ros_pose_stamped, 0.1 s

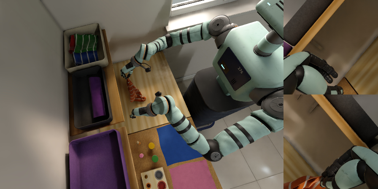R 613 -178 288, 24 2 -97, 97 9 24, 0, tips 11 29 105, 17 41 105, 4 40 106. L 601 68 281, 23 -3 -97, -97 11 -23, 17, tips 13 -24 105, 18 -54 106, 3 -53 106. Base. Camera 575 251 955, -4 -40 -92, -97 24 -7
right_pose: {position: {x: 0.6126, y: -0.1779, z: 0.2881}, orientation: {x: 0.669, y: 0.733, z: 0.091, w: 0.081}}
right_gripper: {position: 0.0000}
right_thumb: {thumb_x: 0.0114, thumb_y: 0.0295, thumb_z: 0.1054}
right_index: {index_x: 0.0169, index_y: 0.0412, index_z: 0.1051}
right_middle: {middle_x: 0.0041, middle_y: 0.0405, middle_z: 0.1063}
left_pose: {position: {x: 0.6012, y: 0.0681, z: 0.2811}, orientation: {x: -0.662, y: 0.741, z: -0.086, w: 0.075}}
left_gripper: {position: 0.0170}
left_thumb: {thumb_x: 0.0126, thumb_y: -0.0239, thumb_z: 0.1048}
left_index: {index_x: 0.0184, index_y: -0.0537, index_z: 0.1061}
left_middle: {middle_x: 0.0030, middle_y: -0.0534, middle_z: 0.1057}
base: {forward: 0.0000, left: 0.0000, turn_left: 0.000}

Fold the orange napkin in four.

right_pose: {position: {x: 0.6128, y: -0.1785, z: 0.2879}, orientation: {x: 0.669, y: 0.733, z: 0.091, w: 0.081}}
right_gripper: {position: 0.0002}
right_thumb: {thumb_x: 0.0130, thumb_y: 0.0425, thumb_z: 0.1015}
right_index: {index_x: 0.0165, index_y: 0.0338, index_z: 0.1024}
right_middle: {middle_x: 0.0041, middle_y: 0.0350, middle_z: 0.1034}
left_pose: {position: {x: 0.6015, y: 0.0675, z: 0.2805}, orientation: {x: -0.663, y: 0.740, z: -0.085, w: 0.075}}
left_gripper: {position: 0.0278}
left_thumb: {thumb_x: 0.0126, thumb_y: -0.0187, thumb_z: 0.1044}
left_index: {index_x: 0.0185, index_y: -0.0593, index_z: 0.1055}
left_middle: {middle_x: 0.0030, middle_y: -0.0586, middle_z: 0.1049}
